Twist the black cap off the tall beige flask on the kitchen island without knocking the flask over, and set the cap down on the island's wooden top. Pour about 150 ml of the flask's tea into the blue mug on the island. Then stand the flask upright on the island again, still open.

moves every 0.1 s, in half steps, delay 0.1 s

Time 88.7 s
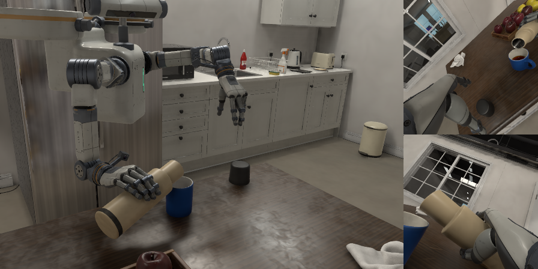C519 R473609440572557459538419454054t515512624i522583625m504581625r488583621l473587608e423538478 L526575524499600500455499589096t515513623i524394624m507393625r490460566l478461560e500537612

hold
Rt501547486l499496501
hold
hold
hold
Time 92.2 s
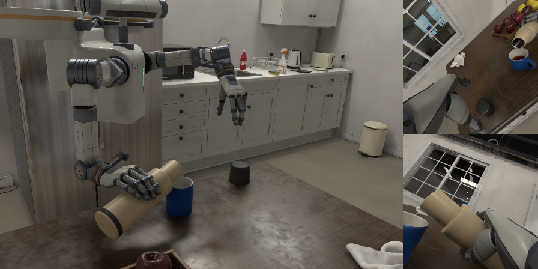C519 R473609440572557459538419454054t516512624i522583625m504581625r488583621l472587608e423538478 L526575524499600500455499589096t515513623i524394624m507393625r490460566l478461560e500537612

R500492500495500503500
R500492500493500505500
R499492502493500505500
R499492502493500505500
R500490500493500505500
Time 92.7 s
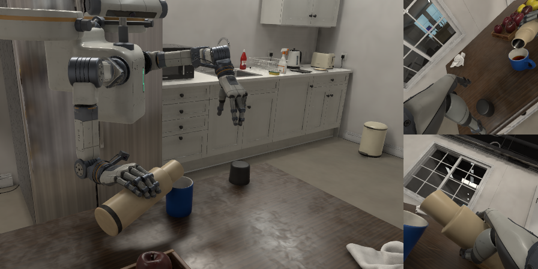C519 R473608440570557457540419458054t516512624i522583625m504581625r488583621l472587608e424537478 L526575524499600500455499589096t515513623i524394624m507393625r490460566l478461560e500537612

R500490500493500505500t502547486i499479498m500489497r500493500l500497501
R499490502493500505500
R499492502493500505500
R500492500493498505500
R500492500493498505500
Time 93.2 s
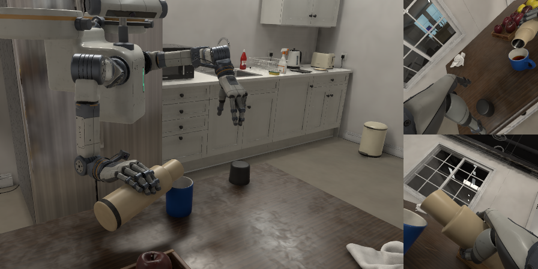C519 R472606439568557454543418462054t516512624i521583625m504581625r488583622l472587609e425535478 L526575524499600500455499589096t515513623i524394624m507393625r490460566l478461560e500537612

R499492502493500505500
R500492503
R500492503498500503500
R500494500496500505500
R500494500
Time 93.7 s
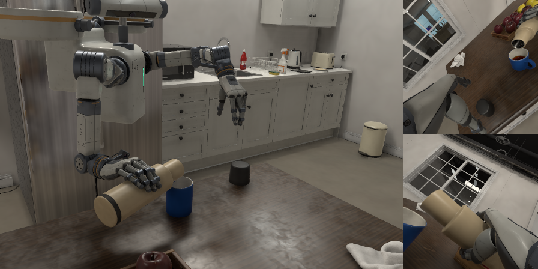C519 R473604440567557452545418466054t516512624i521583625m504581625r488583622l472587609e427533479 L526575524499600500455499589096t515513623i524394624m507393625r490460566l478461560e500537612

R499494502496500502500
R500494503496500502500
hold
R500496500499500502500
R500496500498500503500
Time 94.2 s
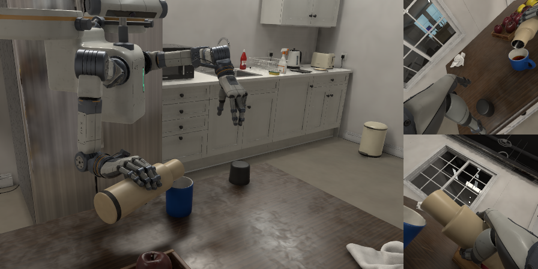C519 R473604440566557450547418468054t516512624i521583625m504581625r488583622l472587609e427532479 L526575524499600500455499589096t515513623i524394624m507393625r490460566l478461560e500537612

hold
R499496502
R499496502499500502500
hold
R500496500
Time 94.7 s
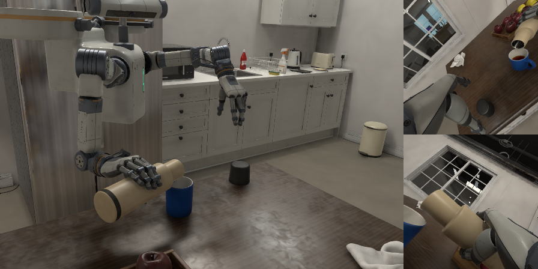C519 R473603439565557450548418469054t516512624i521583625m504581625r488583622l472587609e428532479 L526575524499600500455499589096t515513623i524394624m507393625r490460566l478461560e500537612

R500496500499500502500
hold
Rt500547486l500498500
hold
hold
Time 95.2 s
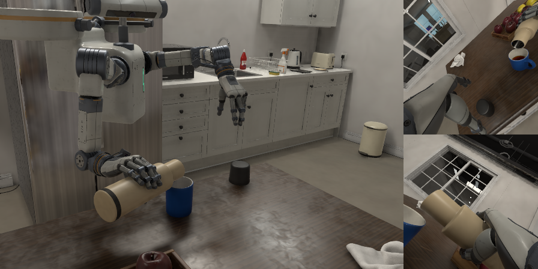C519 R473603439564557449548418469054t516512624i521583625m504581625r488583622l472587609e428531479 L526575524499600500455499589096t515513623i524394624m507393625r490460566l478461560e500537612

Rl500497501
hold
R499496502
hold
hold
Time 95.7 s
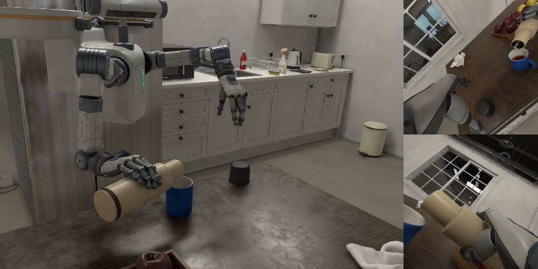C519 R473603439564557449548418469054t516512624i521583625m504581625r488583622l472587609e428531479 L526575524499600500455499589096t515513623i524394624m507393625r490460566l478461560e500537612

R499498502499500502500
hold
hold
hold
R500496500
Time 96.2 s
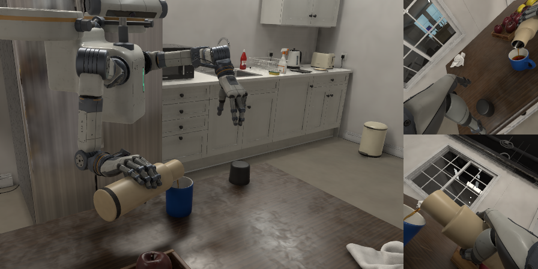C519 R472603439564557449549418470054t516512624i521583625m504581625r488583622l472587609e428531479 L526575524499600500455499589096t515513623i524394624m507393625r490460566l478461560e500537612

hold
hold
hold
R499502502502500497500e501508498
R498506499507500495500e497510498
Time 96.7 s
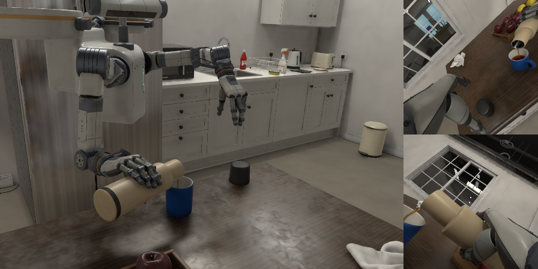C519 R472603439564557449549418470054t516512624i521583625m504581625r488583622l472587609e428531479 L526575524499600500455499589096t515513623i524394624m507393625r490460566l478461560e500537612

R498510499509500495500e493512497
R500510500511500493500e488514496
R497512500511500493500e488516496
R499510502511500493500e490514497
R499508502511500493500e490514497
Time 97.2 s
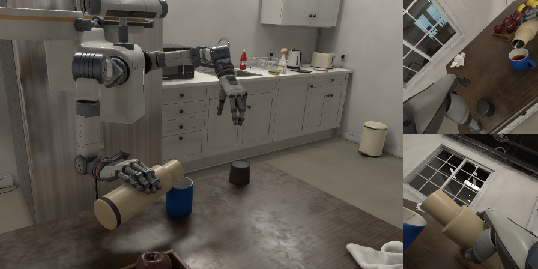C519 R473606439568557454543418463054t516512624i521583625m504581625r488583622l472587609e426535478 L526575524499600500455499589096t515513623i524394624m507393625r490460566l478461560e500537612

R502506501509500495500e494510498
R499506502508500496500
R499504502505500497500
hold
hold
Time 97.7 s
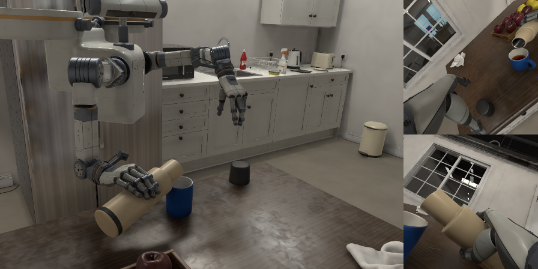C519 R473608440571557458539419456054t516512624i521583625m504581625r488583622l472587609e423537478 L526575524499600500455499589096t515513623i524394624m507393625r490460566l478461560e500537612

R499498502
hold
hold
hold
hold
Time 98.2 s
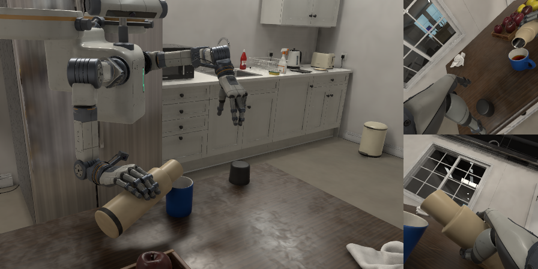C519 R473608440572556459538419456054t516512624i521583625m504581625r488583622l472587609e423537478 L526575524499600500455499589096t515513623i524394624m507393625r490460566l478461560e500537612

hold
hold
hold
hold
hold
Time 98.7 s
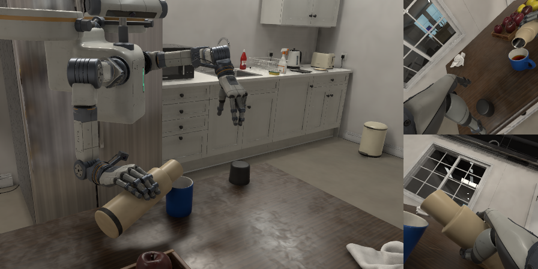C519 R473608440572556459538419456054t516512624i521583625m504581625r488583622l472587609e423537478 L526575524499600500455499589096t515513623i524394624m507393625r490460566l478461560e500537612

hold
hold
hold
hold
hold
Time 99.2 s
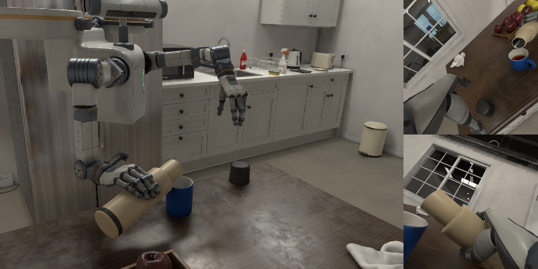C519 R473608440572556459538419456054t516512624i521583625m504581625r488583622l472587609e423537478 L526575524499600500455499589096t515513623i524394624m507393625r490460566l478461560e500537612

hold
hold
hold
hold
hold
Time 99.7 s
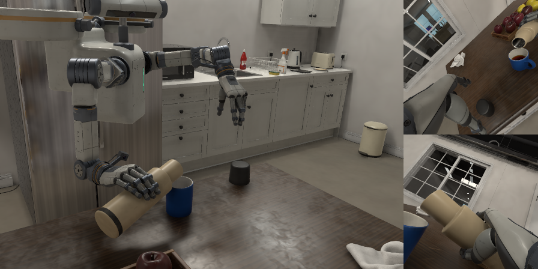C519 R473608440572556459538419456054t516512624i521583625m504581625r488583622l472587609e423537478 L526575524499600500455499589096t515513623i524394624m507393625r490460566l478461560e500537612

hold
hold
hold
hold
hold
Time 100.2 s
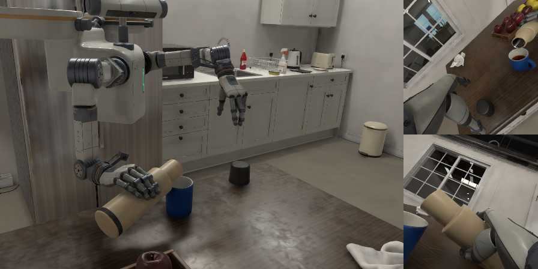C519 R473608440572556459538419456054t516512624i521583625m504581625r488583622l472587609e423537478 L526575524499600500455499589096t515513623i524394624m507393625r490460566l478461560e500537612

hold
hold
hold
hold
hold
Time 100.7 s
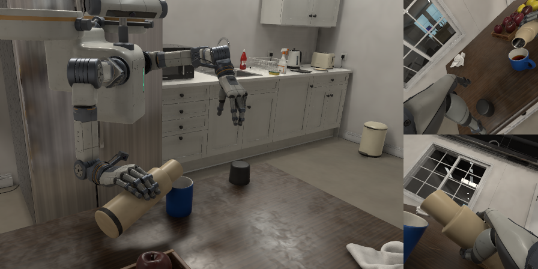C519 R473608440572556459538419456054t516512624i521583625m504581625r488583622l472587609e423537478 L526575524499600500455499589096t515513623i524394624m507393625r490460566l478461560e500537612

hold
hold
hold
R502500501500500500500
R502500501503500500500
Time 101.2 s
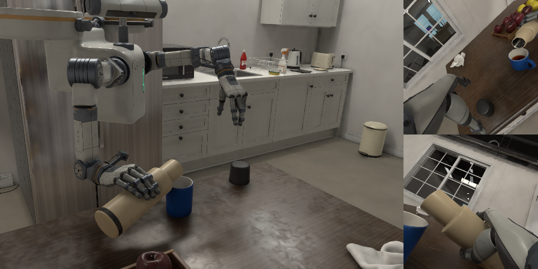C519 R473608440572556459538419456054t516512624i521583625m504581625r488583622l472587609e423537478 L526575524499600500455499589096t515513623i524394624m507393625r490460566l478461560e500537612

R499502502504500498500
R499504502507500495500
R500508500508500493500
R502508501511500493500
R501504506512500492500
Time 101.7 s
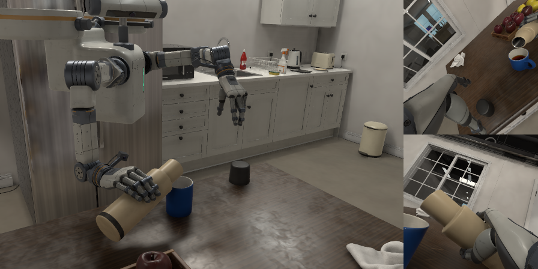C519 R473610440574555462535420451054t516512624i521583625m504581625r488583622l472587609e421540477 L526575524499600500455499589096t515513623i524394624m507393625r490460566l478461560e500537612

R501496506512500492500
R502488504515500491500
R503482505516500490500
R503480505517500488500
R503480505517500488500
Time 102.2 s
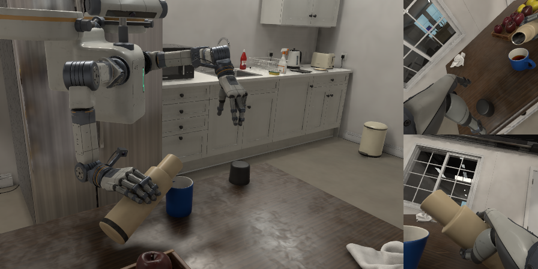C519 R474608441579553469528424441054t516512624i521583625m504581625r488583622l472587609e421539478 L526575524499600500455499589096t515513623i524394624m507393625r490460566l478461560e500537612

R503482505517500488500
R505482507517500488500
R505482507517500488500e513488503
R504482508517500488500e513488503
R502484504517500488500e506490502
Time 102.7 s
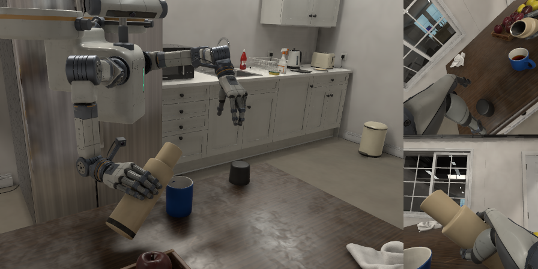C519 R475603443585548477520432429054t515512624i521583625m504581625r488583622l472587609e423535478 L526575524499600500455499589096t515513623i524394624m507393625r490460566l478461560e500537612

R499484502517500488500e502492501
R497486500517500488500e502494501
R498488499516500490500t500546486m501489498r501493499l500498500e502494501
R500488497516500490500e502496501
R498488496517500488500e502496501
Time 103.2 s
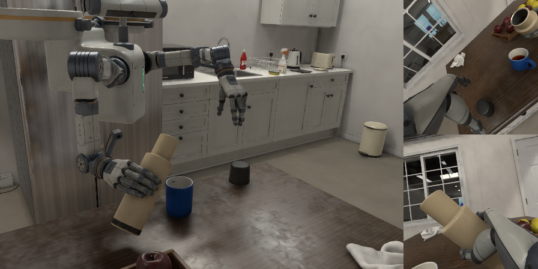C519 R475599444590541485512443419054t515512624i521583625m504581625r488583622l472587609e423533479 L526575524499600500455499589096t515513623i524394624m507393625r490460566l478461560e500537612

R495490496517500488500t502546486l500496501e502496501
R494492495517500488500
R497492495517500488500
R497494495517500488500
R497498495517500488500
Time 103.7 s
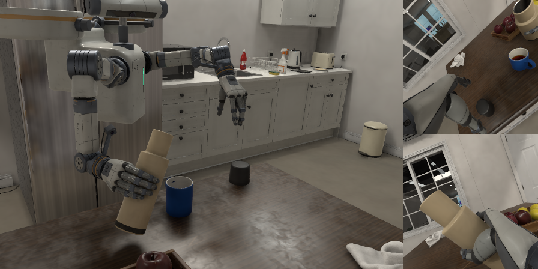C519 R475596442595531492506458409054t514512624i521583625m504581625r488583622l472588608e423532479 L526575524498600500455499589096t515513623i524394624m507393625r490460566l478461560e500537612

R497500495517502488500
R497500495517502488500
R497502495517500488500
R498504493517500488500
R498504493516500490500t504546487r500493499
